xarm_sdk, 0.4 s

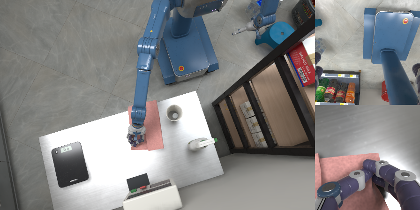R 763 -600 21, 56 -31 -77, -36 -93 11, 0, tips 0 0 144, 12 1 146, -12 13 145. L 307 225 34, -24 0 -97, 0 -100 0, 126, tips 0 75 145, 12 -74 147, -12 -74 147. Camera 832 -490 1396, -17 5 -98, 29 96 0
right.set_servo_cartesian([763.1, -600.5, 21.1, 172.2, -38.9, -16.3])
right.set_gripper_position(0)
right.move_thumb(0.0, -0.4, 143.8)
right.move_index(11.5, 1.4, 145.8)
right.move_middle(-11.5, 12.9, 145.4)
left.set_servo_cartesian([306.6, 224.7, 33.9, 180.0, 14.1, 0.0])
left.set_gripper_position(850)
left.move_thumb(0.0, 75.1, 145.4)
left.move_index(11.5, -74.1, 146.5)
left.move_middle(-11.5, -74.1, 146.5)

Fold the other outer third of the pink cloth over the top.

right.set_servo_cartesian([767.4, -568.0, 72.6, 171.8, -37.7, -13.6])
right.move_thumb(0.0, 15.0, 134.9)
right.move_index(11.5, -11.7, 139.3)
right.move_middle(-11.5, -0.9, 141.0)
left.set_servo_cartesian([307.3, 224.5, 33.7, 180.0, 14.2, 0.0])
